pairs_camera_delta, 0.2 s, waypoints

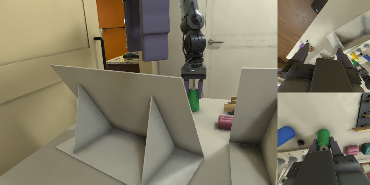R 229 9 834, 6 95 31, 93 6 -35, 42. L 7 -63 269, 6 95 31, -21 -29 93, 94. Base. Camera 355, -6 -95 -31

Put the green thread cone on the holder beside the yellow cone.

R: position x=+0 y=-4 z=-1 rotation rx=+0.0 ry=+0.2 rz=+0.0 grip=-10 | base forward=+0 left=+0 turn_left=+0.0
